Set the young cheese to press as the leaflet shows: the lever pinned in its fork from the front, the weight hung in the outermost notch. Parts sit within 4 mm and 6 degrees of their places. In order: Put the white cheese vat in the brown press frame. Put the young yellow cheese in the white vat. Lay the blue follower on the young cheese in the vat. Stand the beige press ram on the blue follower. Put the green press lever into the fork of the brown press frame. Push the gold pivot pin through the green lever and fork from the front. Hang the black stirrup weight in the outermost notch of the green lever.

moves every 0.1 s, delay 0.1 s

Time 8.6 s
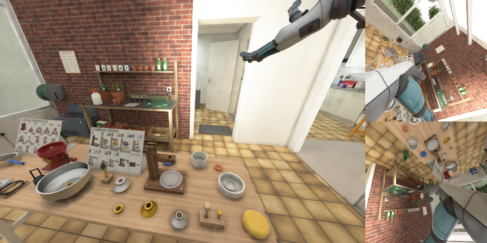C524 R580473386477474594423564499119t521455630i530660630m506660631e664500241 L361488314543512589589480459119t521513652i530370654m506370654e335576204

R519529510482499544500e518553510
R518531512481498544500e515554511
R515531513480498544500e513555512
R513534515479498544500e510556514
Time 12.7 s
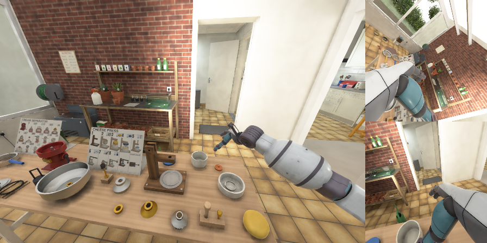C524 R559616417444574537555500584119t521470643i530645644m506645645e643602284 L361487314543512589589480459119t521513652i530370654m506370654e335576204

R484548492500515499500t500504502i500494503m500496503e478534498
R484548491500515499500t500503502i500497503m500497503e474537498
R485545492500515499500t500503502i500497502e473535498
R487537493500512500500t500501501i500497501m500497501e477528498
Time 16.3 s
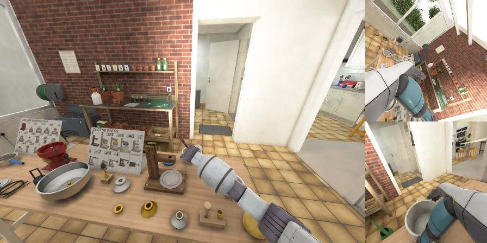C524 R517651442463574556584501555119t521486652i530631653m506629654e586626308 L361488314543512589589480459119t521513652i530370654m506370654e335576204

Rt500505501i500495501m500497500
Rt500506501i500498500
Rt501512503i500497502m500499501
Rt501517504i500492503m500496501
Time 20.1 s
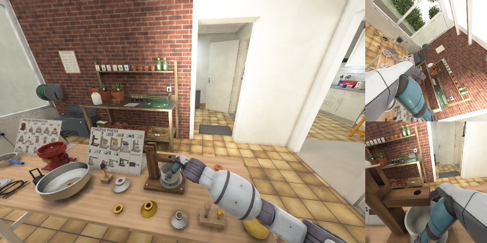C524 R486639389438575521532500595111t521493653i530627655m505622655e608628295 L361487314543512589589480459119t521513652i530370654m506370654e335576204

R501503501501500501500
R501506502501500502500
R502508502501500502500
R501507501
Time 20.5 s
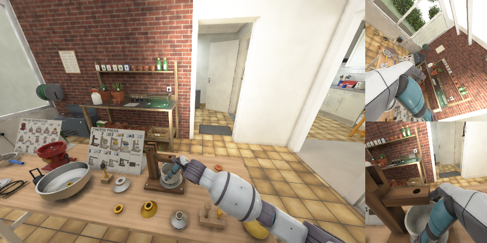C524 R486641390436574522532499595111t521493653i529627655m505622655e609629294 L361488314543512589589480459119t521513652i530370654m506370654e335576204

R501506501
R500505500
R500503500
hold
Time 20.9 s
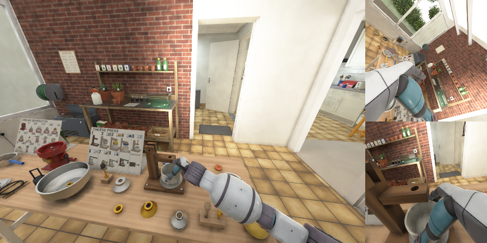C524 R486643390436574522532499595111t521493653i529627655m505622655e609629293 L361488314543512589589480459119t521513652i530370654m506370654e335576204

hold
Rt501509502i500494502m500497501
Rt499500500i500499500m500500501
Rt500499500i500501500m500501500
hold
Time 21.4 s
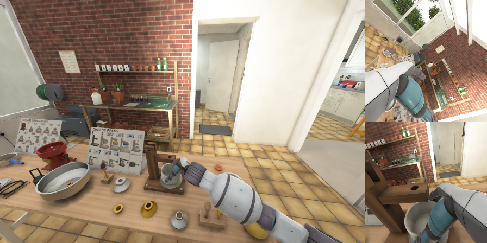C524 R486643390436574522532499595114t521490653i530627654m505622655e609629293 L361488314543512589589480459119t521513652i530370654m506370654e335576204

Rt501501500i500502499m500502499
Ri500502499
Rt501497500i500511496m500505500
Rt501493498i500513494m500510499
Rt501492497i500513492m500509498
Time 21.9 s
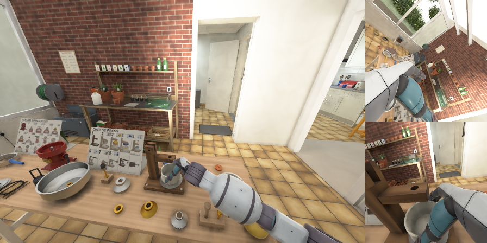C524 R486644390436574522532499595119t521488652i530631653m505626655e609629293 L361488314543512589589480459119t521513652i530370654m506370654e335576204

Rt500495498i500507496
Rt500499499i500499500
Ri500495502
Ri500494503
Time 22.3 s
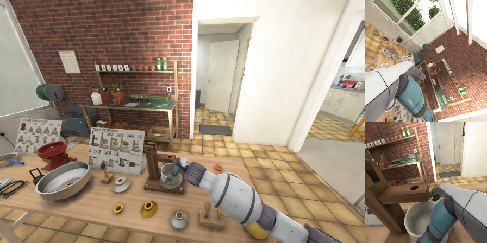C524 R486644390436574522532499595119t522483650i530639649m505633653e609629293 L361488314543512589589480459119t521513652i530370654m506370654e335576204

Ri500496502
hold
hold
hold
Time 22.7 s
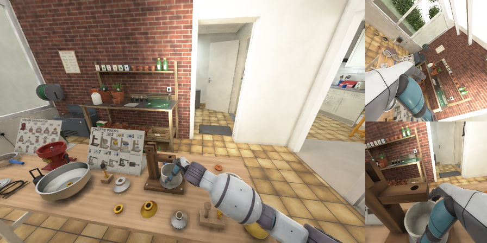C524 R486644390436574522532499595119t522483650i530633652m505633653e609629293 L361488314543512589589480459119t521513652i530370654m506370654e335576204

R512498496t500499500m501501500e514494496
R526496491e527490490
R539494487e538486483
R544493485e543483480
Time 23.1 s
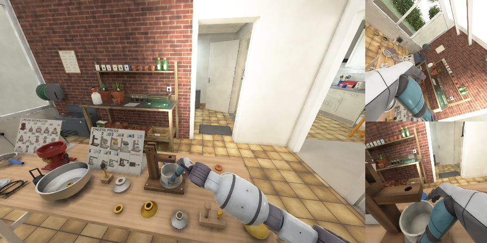C524 R495643387436574522532499595119t522482650i530633652m506634653e618626289 L361488314543512589589479459119t521513652i530370654m506370654e335576204

R548491488499497502500e549473479
R551494490497493502500e554464480
R555494496495488503500e557451482
R557495498493484504500e556441484
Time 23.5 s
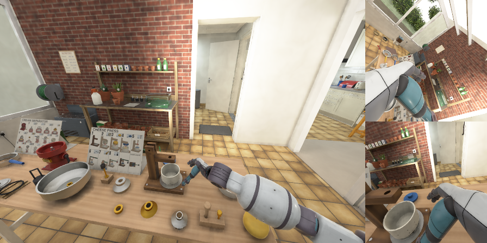C524 R514640382433573514524503597119t522482650i530633652m506634653e638613281 L361488314543512589589479459119t521513652i530370654m506370654e335576204

R557492499493484505500e550437485
R554493497494484505500
R552493494495485505500
R551494492496486505500e526468478
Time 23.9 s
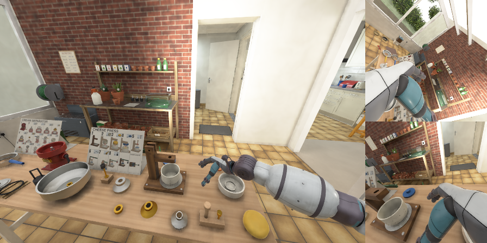C524 R535637380428569493502511599119t522482650i530633652m506634653e655590275 L361488314543512589589480459119t521513652i530370654m506370654e335576204

R552494490496487505500e519485474
R553496486497486505500e516490473
R554494484498486505500
R554495481498485505500
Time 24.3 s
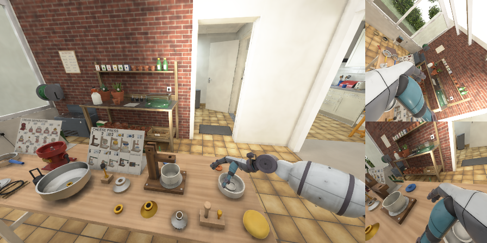C524 R556635374427564478483514597119t522482650i530633652m506634653e663583264 L361487314543511589589480459119t521513652i530370654m506370654e335576204

R553496479498485505500
R552498477499486504500
R551500475501486504500
R551503473501486503500
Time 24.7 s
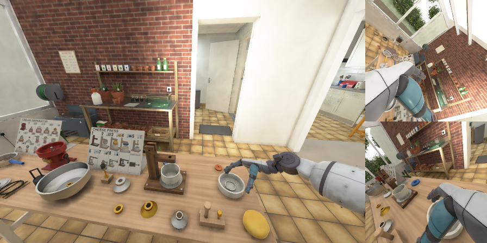C524 R577634364429561464464513592119t522482650i530633652m506634653e667576256 L361488314543511589589480459119t521513652i530370654m506370654e335576204

R549507471502485503500
R546513469503485502500
R540521469505486501500
R530531470508487499500e503494493
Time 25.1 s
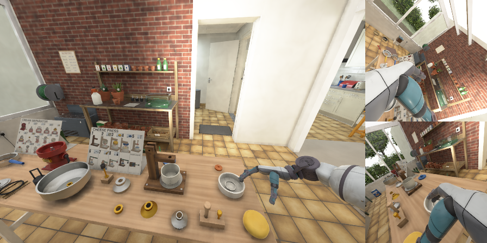C524 R596639351436562454447507585119t522482650i530633652m506634653e670570251 L361488314543512589589480459119t521513652i530370654m506370654e335576204

R519537474508489498500e501502495
R508534480507491498500e499509498
R503524489505494498500
R500511495
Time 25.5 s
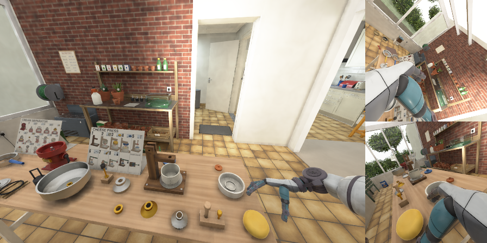C524 R601652343443568454437500578119t522482650i530633652m506634653e670571249 L361487314543512589589480459119t521513652i530370654m506370654e335576204

hold
R500500500
hold
R500501499
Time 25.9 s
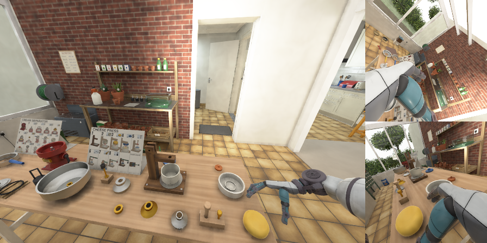C524 R601652343444568454437500577119t522482650i530633652m506634653e670572250 L361488314543512589589480459119t521513652i530370654m506370654e335576204

R493503494
R485506489
R480508485
R480508484
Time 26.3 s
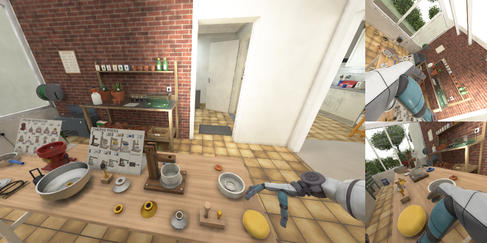C524 R596655339444568454437500577119t522482650i530633652m506634653e671570249 L361488314543512589589480459119t521513652i530370654m506370654e335576204

R481507484
R482507485
R483507486
R485507487
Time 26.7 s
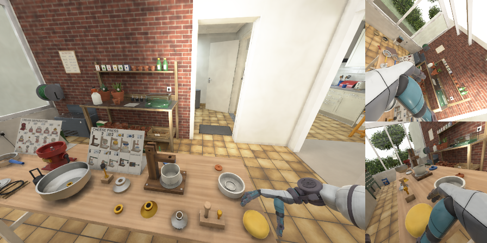C524 R588657333444568453437500577119t522482650i530633652m506634653e671568248 L361488314543512589589480459119t521513652i530370654m506370654e335576204

R490504492
R496501497
hold
hold
R500501500t500504502i500496502m500496502
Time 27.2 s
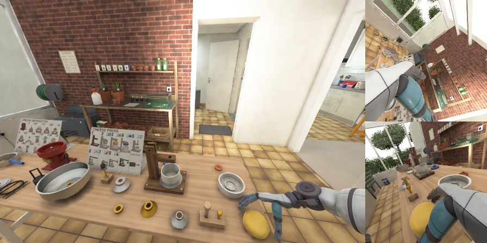C524 R586658331444568454437500577119t522482650i530633652m506634653e671568247 L361488314543512589589480459119t521513652i530370654m506370654e335576204

R500502500t500507503i500493503m500492502
Rt500510503i500490502m500490501
Rt500511502i500489501m500489500
Rt500509501i500490500m500489500
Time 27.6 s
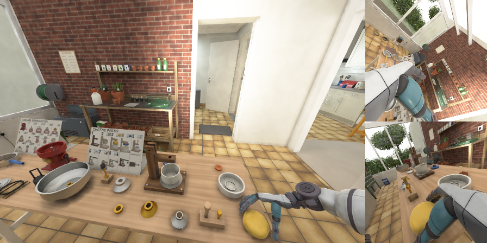C524 R586659331444568454437500577111t522492653i530622655m506624654e671568247 L361488314543512589589480459119t521513652i530370654m506370654e335576204

Ri500491500m500489500
Rt499506500i500490500m499489500
Rt499508500i500501500m499490500
R500500500t500501500i501500500m499500500
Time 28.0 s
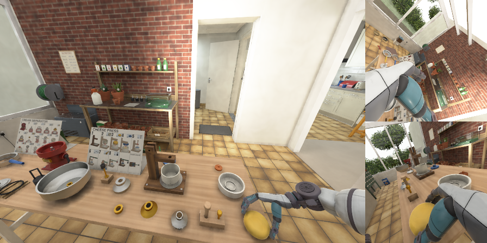C524 R586659331444568454437500577096t521498653i530615655m505612654e671569247 L361488314543512589589480459119t521513652i530370654m506370654e335576204

Rt500510501i500494500m500499500
Rt501519502i500486501m501495500
Rt501526502i499484501m501492500
hold
Rt501526500i499484500m500491499
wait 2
R499490501
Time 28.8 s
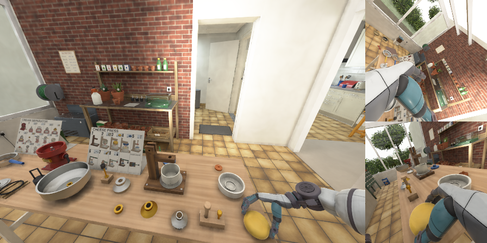C524 R586659331444568454437500577093t522499653i530612655m506612654e671569247 L361488314543512589589480459119t521513652i530370654m506370654e335576204

R498479504500501500500
R492469516500504500500
R486465528500507500500
R480464537500510500500
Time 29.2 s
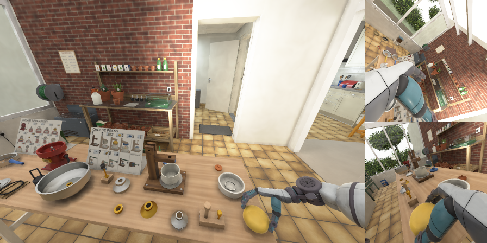C524 R583649337441568456440500580093t521499653i529612655m505612654e672563249 L361488314543512589589480459119t521513652i530370654m506370654e335576204

R478465540500511500500
R476467540500512501500
R474467540500513501500
R471468539500514500500
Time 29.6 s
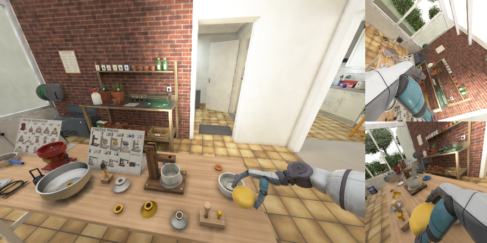C524 R573636353435568466454501589093t521499653i529612655m505612654e670570252 L361488314543512589589480460119t521513652i530370654m506370654e335576204

R469470537500515500500e493510516
R466472536501516500500
R463474533501517500500
R462479528501518500500
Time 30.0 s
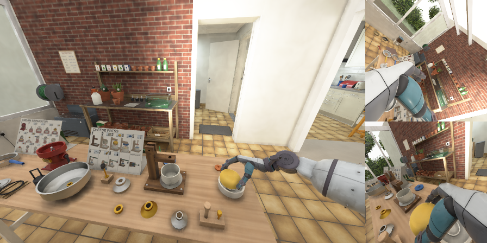C524 R560625368429568479473502596093t521499653i529612655m505612654e667575259 L361488314543512589589480460119t521513652i530370654m506370654e335576204

R462483523500518500500
R462488517500517500500
R462492513501517500500
R462497510501517499500
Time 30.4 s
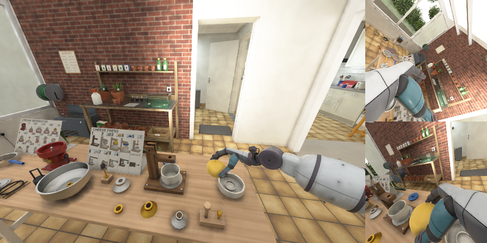C524 R545620377427568496497502600093t521499653i529612655m505612654e662581266 L361488314543512589589480460119t521513652i530370654m506370654e335576204

R458502507501518499500
R454506504501520500500
R451512500500521500500
R451515497500521500500
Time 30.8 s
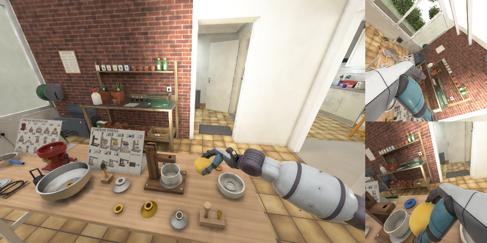C524 R527622380428568515522502597093t521499653i529612655m505612654e650603273 L361488314543512589589480460119t521513652i530370654m506370654e335576204

R450518497500518500500
R451517499501515499500
R455512505501510499500e446542520
R459507510e454526522
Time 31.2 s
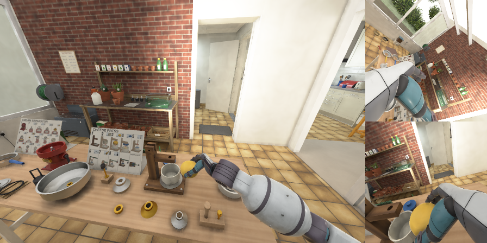C524 R509628381433568530542502591093t521499653i529612655m505612654e627625280 L361488314543512589589480460119t521513652i530370654m506370654e335576204

R464504514e461516522
R466502514e464512520
R467502514e466510518
R468500514e467508517
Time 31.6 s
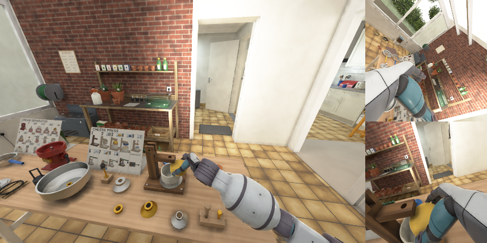C524 R495629387433568531543502590093t521499653i529612655m505612654e613630288 L361487314543512589589480460119t521513652i530370654m506370654e335576204

R471501512e470506515
R477501509e476504512
R487500505
Rt503526501
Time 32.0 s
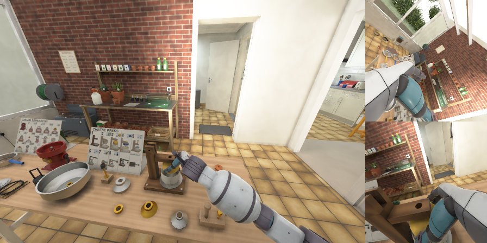C524 R485630391434568531543501590093t521499653i529612655m505612654e603632293 L361488314543512589589479460119t521513652i530370654m506370654e335576204

hold
hold
R500499500
R500501501499500500500
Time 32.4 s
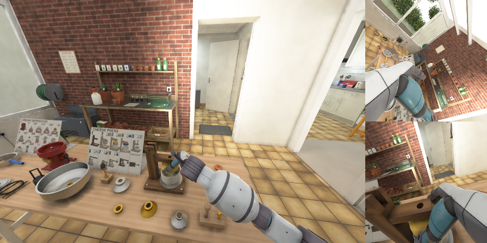C524 R485630391433568531543501590093t521499653i529612655m505612654e603633293 L361488314543512589589480459119t521513652i530370654m506370654e335576204

R501504501498500499500
R501506500498500499500
R501507499
R500507499
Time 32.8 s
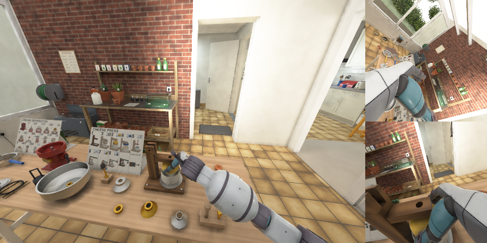C524 R485632391434569529543503590093t521499653i529612655m505612654e603633293 L361488314543512589589480459119t521513652i530370654m506370654e335576204

R500506500
R500503500
hold
hold
